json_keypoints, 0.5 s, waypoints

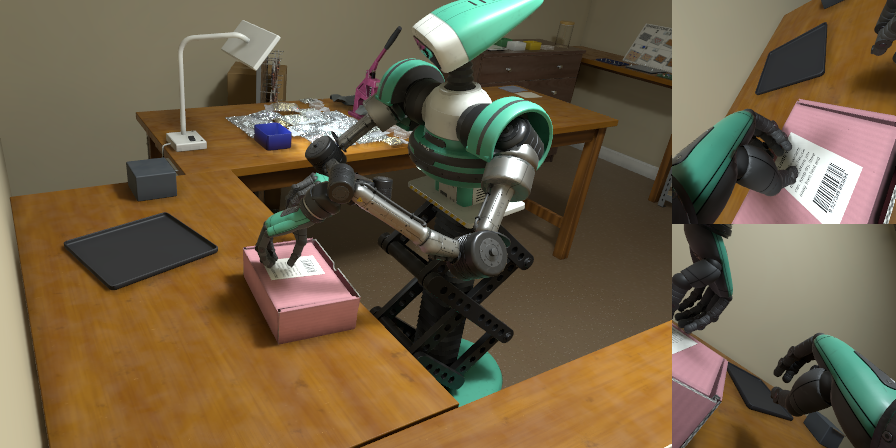R 504 27 942, 81 -17 -56, 57 -3 82, 12, tips 15 33 124, 23 61 126, 6 60 125, -10 40 66, -21 39 60. L 598 184 918, 3 -2 -100, -77 63 -3, 21, tips 15 -29 124, 21 -65 125, 4 -65 125, -12 -65 122, -27 -67 109. Base. Camera 1005 1116 1525, -44 -78 -46, -89 45 8
{"right": {"points": [407.1, 47.5, 1009.6, 495.1, 27.8, 928.8, 513.4, 26.7, 955.4], "thumb": [15.3, 33.1, 124.4], "index": [23.3, 60.7, 125.7], "middle": [6.1, 60.1, 125.5], "ring": [-10.1, 40.0, 65.9], "little": [-21.1, 39.3, 59.5]}, "left": {"points": [595.1, 185.9, 1038.3, 582.3, 197.1, 917.8, 614.2, 171.0, 919.0], "thumb": [14.8, -28.7, 124.2], "index": [21.2, -65.0, 125.1], "middle": [4.5, -64.9, 125.1], "ring": [-12.3, -65.2, 121.5], "little": [-27.3, -67.5, 109.3]}, "base": [0.0, 0.0, 0.000]}

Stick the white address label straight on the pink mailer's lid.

{"right": {"points": [406.7, 47.5, 1009.4, 494.8, 27.8, 928.8, 513.0, 26.7, 955.3], "thumb": [14.8, 33.3, 124.2], "index": [23.3, 60.6, 125.7], "ring": [-10.1, 40.9, 65.1], "little": [-21.5, 39.2, 59.0]}, "left": {"points": [582.5, 186.1, 1032.5, 567.1, 189.8, 911.8, 607.3, 181.6, 913.4], "thumb": [14.3, -28.9, 124.2], "index": [21.2, -65.2, 125.2], "middle": [4.4, -64.9, 125.1], "ring": [-12.3, -65.0, 121.5], "little": [-27.4, -67.3, 109.3]}}
